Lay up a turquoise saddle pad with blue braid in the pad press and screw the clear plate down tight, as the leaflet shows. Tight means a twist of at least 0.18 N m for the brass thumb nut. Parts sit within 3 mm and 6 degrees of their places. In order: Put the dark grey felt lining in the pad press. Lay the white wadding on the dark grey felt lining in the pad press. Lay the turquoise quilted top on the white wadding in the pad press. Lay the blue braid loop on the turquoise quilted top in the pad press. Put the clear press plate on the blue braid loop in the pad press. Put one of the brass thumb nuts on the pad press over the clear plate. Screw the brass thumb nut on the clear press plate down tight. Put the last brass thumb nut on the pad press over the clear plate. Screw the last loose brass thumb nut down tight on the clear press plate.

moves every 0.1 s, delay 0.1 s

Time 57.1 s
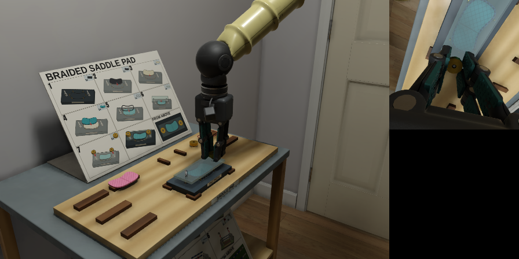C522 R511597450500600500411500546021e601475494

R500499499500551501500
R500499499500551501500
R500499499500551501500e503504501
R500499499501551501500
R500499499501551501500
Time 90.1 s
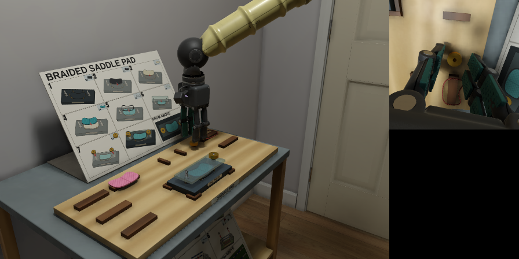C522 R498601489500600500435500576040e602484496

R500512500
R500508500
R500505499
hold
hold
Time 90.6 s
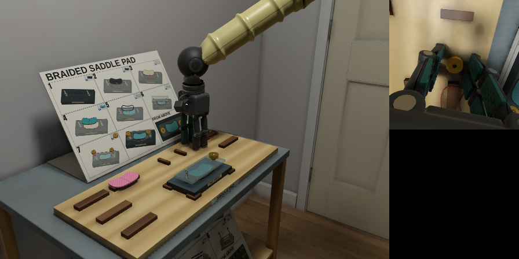C522 R499607489500600500435500576040e600485497

hold
hold
R500499500500500501460
hold
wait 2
R500497499
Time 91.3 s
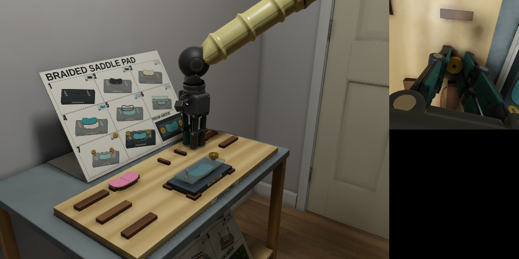C522 R499607489499600500435500576021e600486497

R500486499
R500473499501497500500
R500461496501479499500
R499456490500459499500
R497465475500449499500
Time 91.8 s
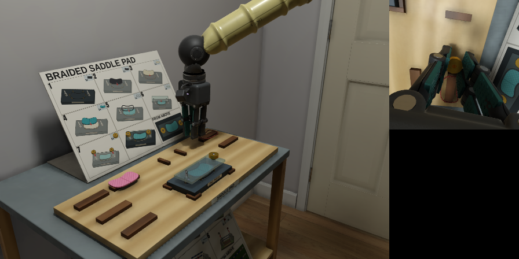C522 R499597488499600501426499567021e605483496

R496479459500448499500e497495499
R495490450500448499500
R494496447500448499500
R494500446500448499500
R495501446499448499500
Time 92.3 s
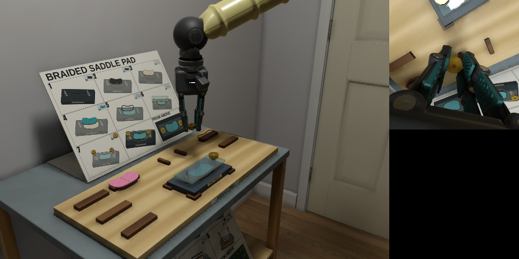C522 R496586468500600501402500478021e602479495

R495500446499448500500
R495499448499449500500
R495500451500448500500
R495501456500448499500e472496495
R496500465499448499500
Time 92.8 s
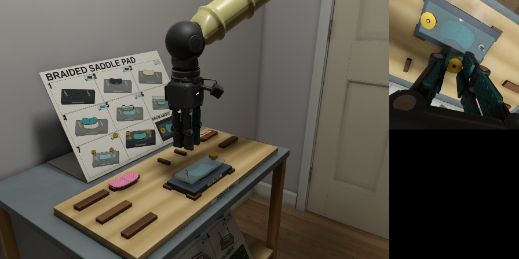C522 R494586440500600501463501407021e586473492

R498500474499451499500
R499499486499470500500
R500499495500489500500
hold
R500500500
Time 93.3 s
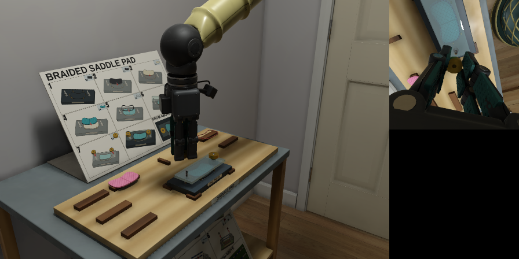C522 R493586428500600500528500404021e579473490

R500501500
R501506499
R503511499
R504515499
R503516499
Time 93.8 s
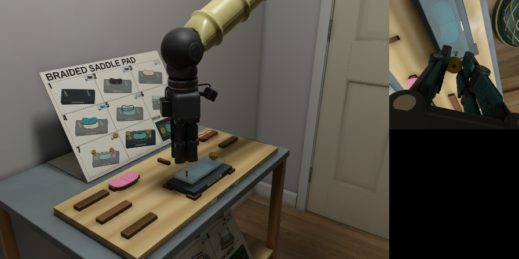C522 R493588428500600501528501404021e578473491

R502514499
R501512499
R500510499
R500508500
R500504500
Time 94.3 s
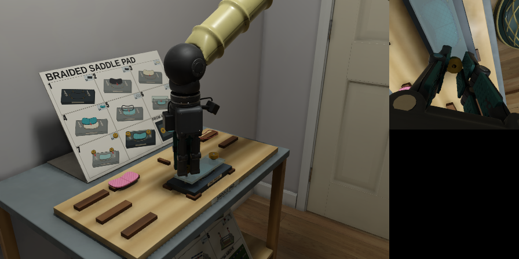C522 R494596428500600501528501404021e575476491

hold
hold
R500500500500521500500
R500500500500542501500e503504502
R500500500500550501500
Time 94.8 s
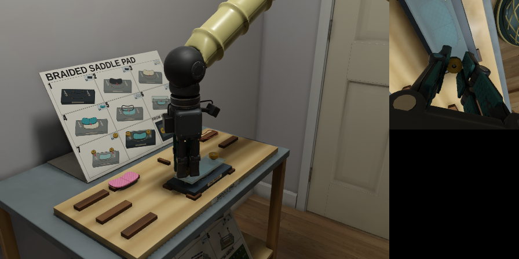C522 R494597428500600500516500401021e575477491

R500500500500551501500
R500500500500551500500
R500500500500551500500
R500500500500552501500e502504501
R500500500500552501500
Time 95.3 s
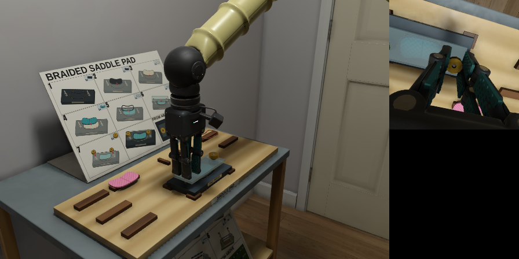C522 R494597428500600500430500429021e575477491

R500500500500551501500
R500500500500550500500
R500500500500551501500e502503501
R500500500500552501500
R500500500500551501500
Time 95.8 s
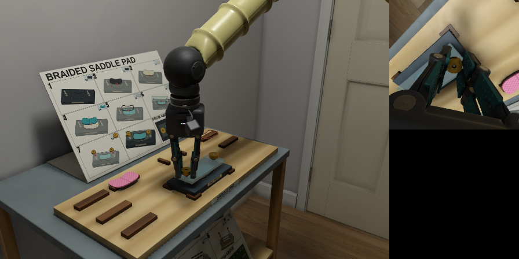C522 R494597428500600501401500517021e576479491

R500500500500551501500
R500500500500551501500e503503502
R500500500500551501500
R500500500500551500500
R500500500500551500500
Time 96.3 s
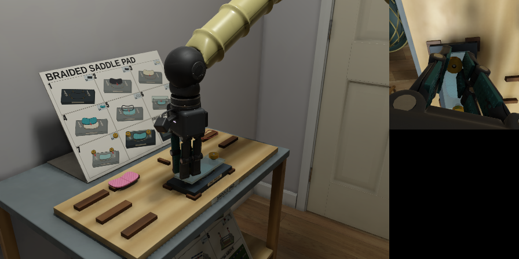C522 R494597428500600500456500590021e576480492

R500500499500551501500e502504501
R500500499500551501500
R500500500500550500500
R500500499500551500500
R500500499500551501500e503504502
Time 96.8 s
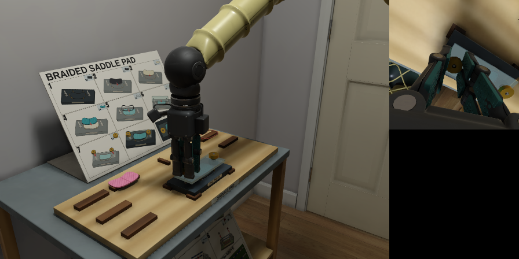C522 R494597428500600500539500592021e576480492

R500500499500551501500
R500500500500551500500
R500500499500552500500
R500500499500551501500e502504501
R500500499500551501500
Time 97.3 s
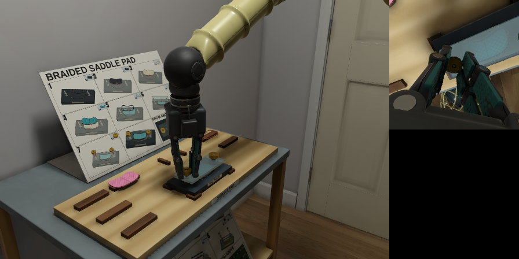C522 R494597428500600501599500512021e577481492

R500500500500541501500
R500500499500522500500
hold
hold
R500500499500496500515
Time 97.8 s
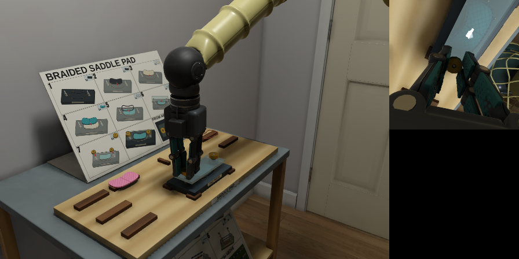C522 R494597428500600501590500456021e577482493

R500500499500490500500
R500500500500474500500
R500500500500458500500
R500500500500451500500e500501500
R500500499500449500500
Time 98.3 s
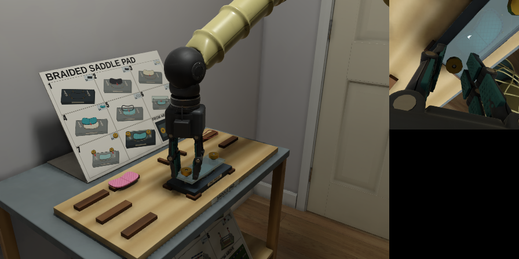C522 R494597428500600500600500492036e577481492

R500500500500449500500
R500499500500449499500
R500499499500449499500e500500500
R500500499500449500500
R500500500500449500500
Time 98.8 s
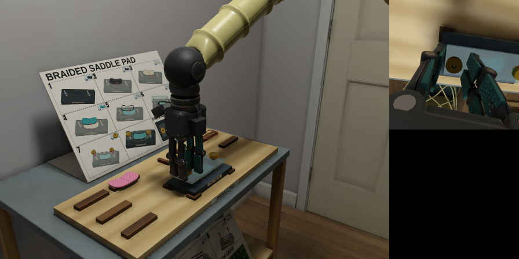C522 R494597428500600500565500576036e576481492

R500499500500449500500
R500499499500450500500
R500500499500449500500e500499500
R500500500501449499500
R500500500501449499500e500500501
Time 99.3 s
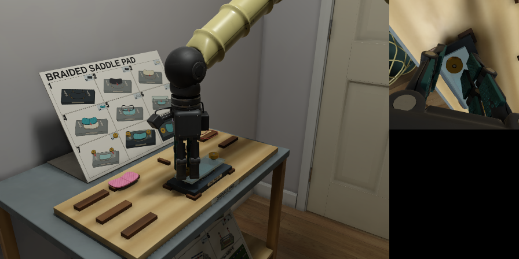C522 R494597428500600500476500597036e576480492

R499499499500449500500
R500500499500449500500
R500500500500449500500
R500500499500449499500
R500499499500449499500e499500500
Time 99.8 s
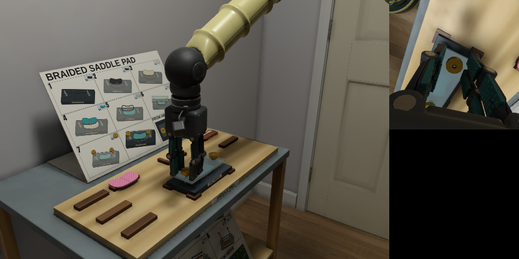C522 R494597428499600500407499537036e576479492

R500499499500448500500
R500500500500449500500
R500500500500449500500
R500499499500449500500e500499499
R500499499501449500500
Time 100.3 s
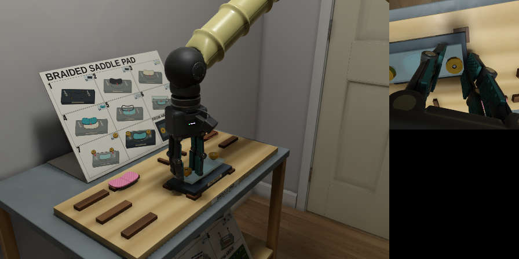C522 R494597428500600500411500454036e576478491

R500500500501449499500
R500500500500449499500e499500500
R500500500500449499500
R500500500500449500500
R500500499500458500500
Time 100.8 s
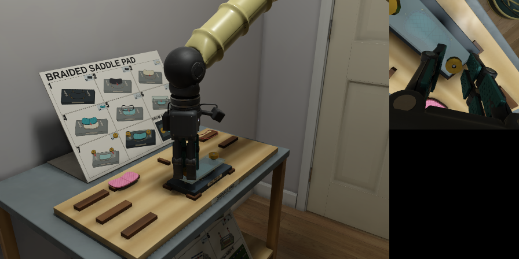C522 R494597428500600500486500401036e575477491

R500500499500479500500
R500499500500494500500
hold
R500500500
R500500499500502500464
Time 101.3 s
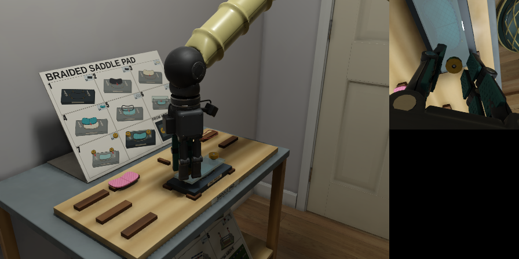C522 R494597428500600500533500406036e575477491

R500500499500505500500
R500500500500515500500e501503501
R500500499500533500500
R500500499500546500500
R500500499500551500500e501502501
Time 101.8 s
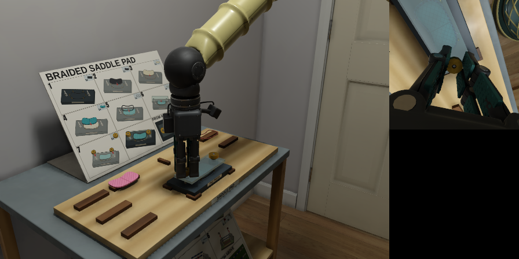C522 R494597428500600500508500400021e575477491

R500500499500551500500
R500500499500551501500
R500500499500551500500e501502501
R500500500500551500500
R500500500500551501500
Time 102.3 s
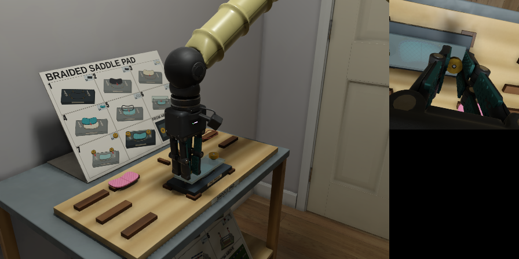C522 R494597428500600500424500435020e575478491

R500500499500551500500e501502501
R500500499500551500500
R500500499500551501500
R500500499500551501500
R500500500500551501500e502503501
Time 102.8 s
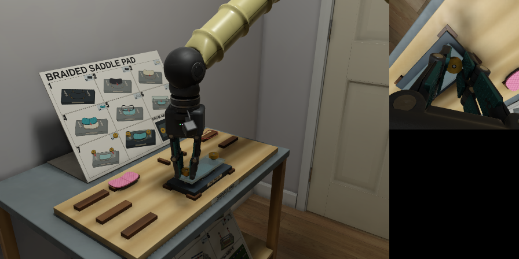C522 R494597428500600500403500524020e575479491

R500500500500551500500
R500500500500551501500e502504501
R500500499500551501500
R500500499500551500500
R500500499500551500500e502502502
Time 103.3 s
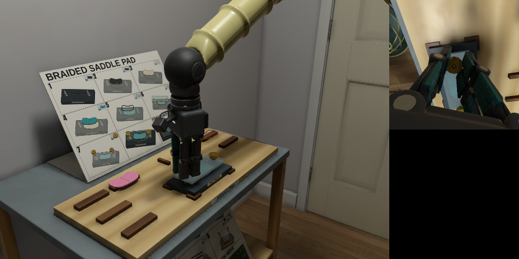C522 R494597428500600500463500593020e576480492

R500500499500551501500
R500500499500551500500
R500500499500551500500
R500500499500551500500e501505501
R500500499500551500500
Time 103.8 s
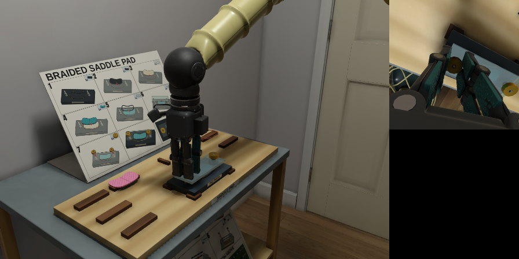C522 R494597428500600500554500584020e576480492

R500500499500551501500
R500500499500552501500
R500500499500552501500
R500500499500551500500e501503501
R500500499500549500500
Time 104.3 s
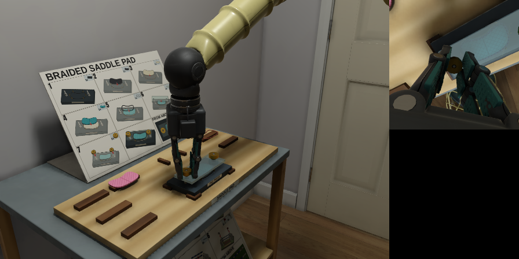C522 R494597428500600500599500514020e577481492

R500500499500534501500
hold
R500500499500503500500
hold
R500500499500499500515
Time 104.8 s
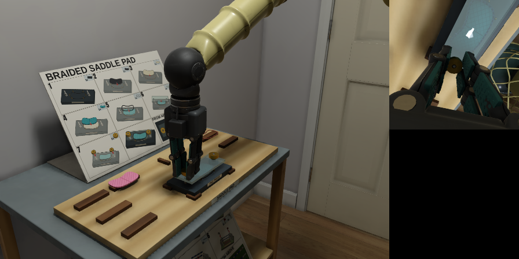C522 R494597428500600500590500456020e577482493

R500500499500497500500
R500499499500493500500
R500499500500478500500
R500500500500460500500e500501500
R500500500500451500500
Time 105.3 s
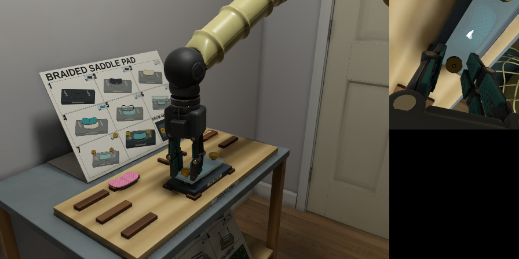C522 R494597428500600500596500471035e577482492

R500500500500449500500
R500499500500449500500
R500499499500449500500e499500499
R500500499501449500500
R500500500501450500500
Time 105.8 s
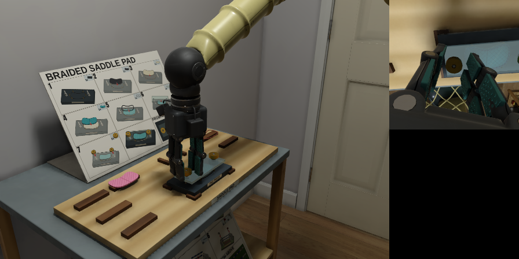C522 R494597428500600500580500560035e577481492

R500499500500449499500e500500500
R500499499500449499500
R500500499500449500500
R500500500500449500500
R500500500500449499500
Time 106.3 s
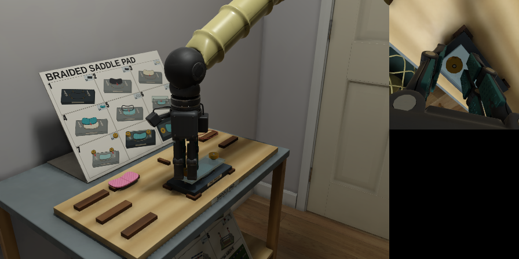C522 R494597428500600500499500600035e576480492

R500500499500449499500e499500500
R500500499500449500500
R500500500500449500500
R500499500500449500500
R499499499500449500500e500500500
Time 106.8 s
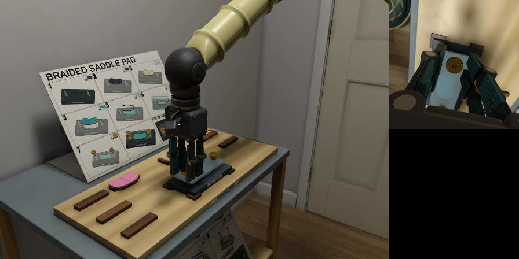C522 R494598428500600500418500557035e576479492

R500499499500449500500
R500500500500449500500
R500500500501449500500
R500500499501449499500e497499499
R500499499500449499500
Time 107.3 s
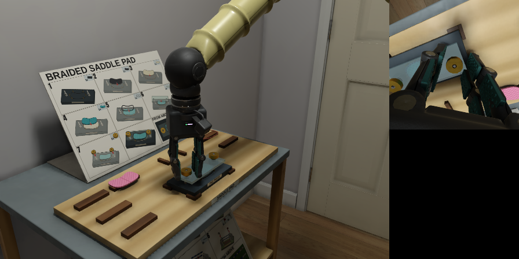C522 R494597429499600500406499466035e576478491

R500500500500449500500
R500500500500449500500
R500500499500450499500e499500500
R500499499500449499500
R500500500500449500500
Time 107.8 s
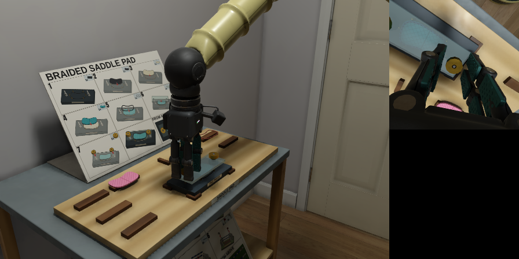C522 R494597428500600500464500407035e575478491

R500500500500455500500
R500500500501474500500
hold
R500499499500499500500
hold
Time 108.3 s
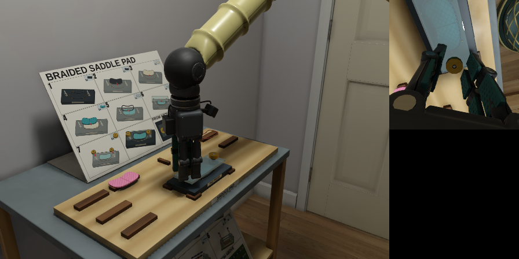C522 R494597428500600501533501406035e574477491

hold
R500500500500504500464
R500500500500510500500
R500500499500526500500e501503501
R500500499500542500500
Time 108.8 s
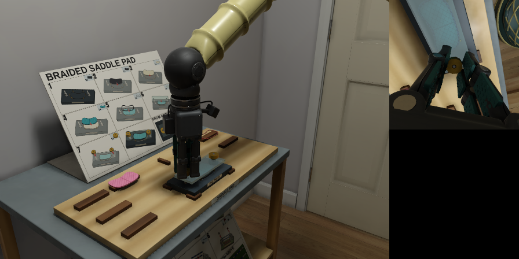C522 R494597428500600500522500403021e575477491

R500500499500550501500
R500500499500551501500
R500500500500551500500e502504502
R500500500500550500500
R500500500500551500500
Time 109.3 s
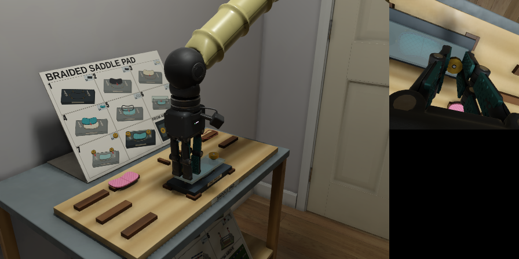C522 R494597428500600500436500423020e575478491

R500500500500551501500
R500500500500551501500
R500500500500551501500e503504502
R500500500500552501500
R500500500500551501500
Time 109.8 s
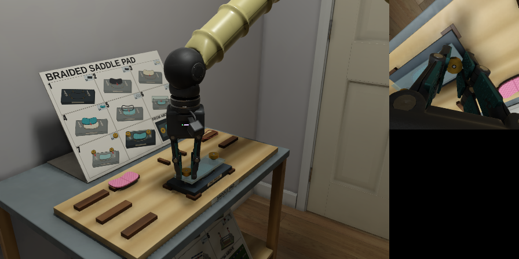C522 R494598428500600500400500507020e575479491

R500500500500551501500
R500500500500551501500
R500500500500551501500e502504501
R500500500500551500500
R500500500500551501500
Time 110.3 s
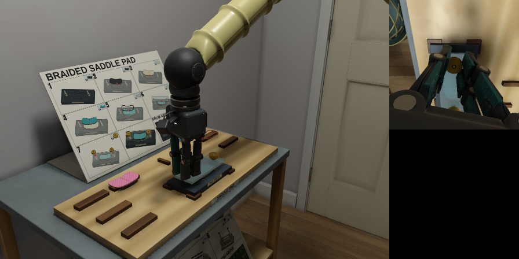C522 R494598428500600500448500586020e576480492

R500500499500551501500
R500500499500551500500e502503502
R500500499500551500500
R500500499500551500500
R500500499500551501500
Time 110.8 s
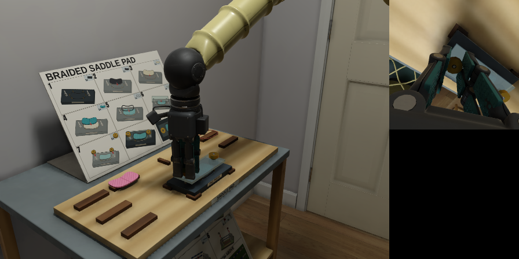C522 R494598428500600500530500595020e576481492

R500500499500551501500e503504502
R500499499500552501500
R500499499500551501500
R500499499500551501500
R500499499500550501500
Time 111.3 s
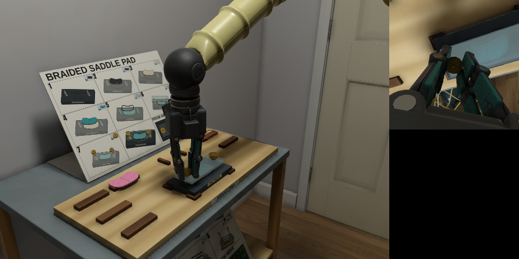C522 R494598428500600501598500521020e576481492

R500500499500551501500e503505502
R500499499500542501500
R500499499500522501500
hold
hold
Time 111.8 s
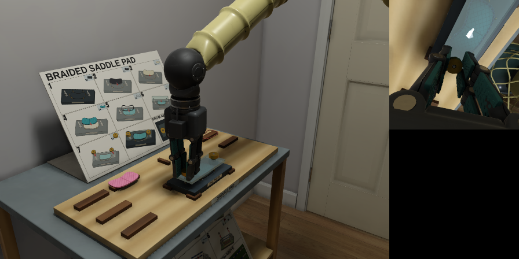C522 R494598428500600500590500456020e577483493

R500499499500496500515
R500499499500490500500
R500499499500474500500
R500499500500458500500
R500500500500451500500
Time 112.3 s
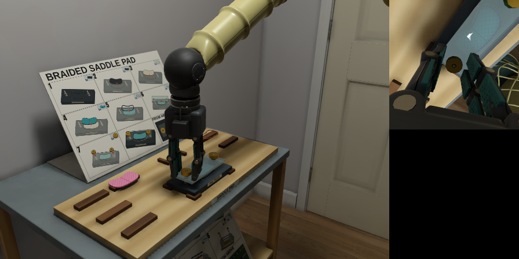C522 R494598428500600500598500482036e577482493

R500500500500450500500e501501500
R500500500500449500500
R500500500500449499500
R500500499500449499500
R500500499500449500500e500500500
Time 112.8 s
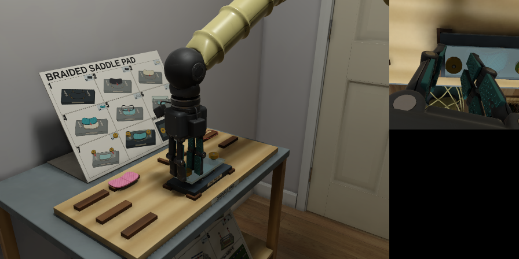C522 R494598428500600500572500569036e576481492

R500499499500449500500
R500499500500449500500
R500500500500449500500
R500500499500449500500e499500499
R500500499500449500500
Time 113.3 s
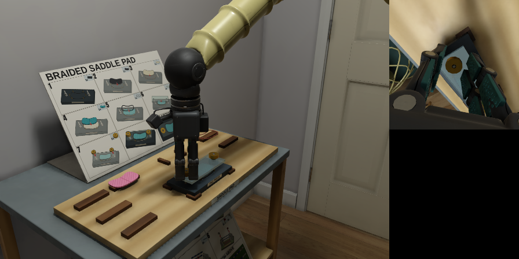C522 R494598428500600500485500599036e576480492

R500500500501449500500
R500499500501449500500e499498499
R500499499500449499500
R500499499500449499500
R500500500500449500500e500500500
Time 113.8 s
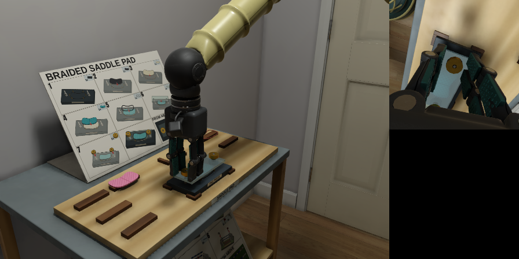C522 R494598428500600500411500546036e576479492

R500500500500450500500
R500500500500449500500
R499499499500449499500e498498499
R500499499501449499500
R500500499501449500500
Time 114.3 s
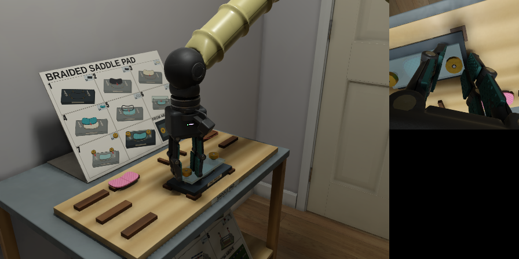C522 R494598428500600500411500454036e575478491

R500500500500449500500e500501500
R500500500500449499500
R500500500500450499500
R500500499500450500500
R501500499500449500500e501500500
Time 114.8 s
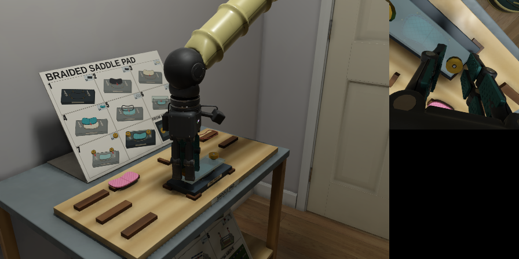C522 R494598428500600500485500401036e575477491

R501499500500458500500
R500499500500478500500
hold
hold
hold
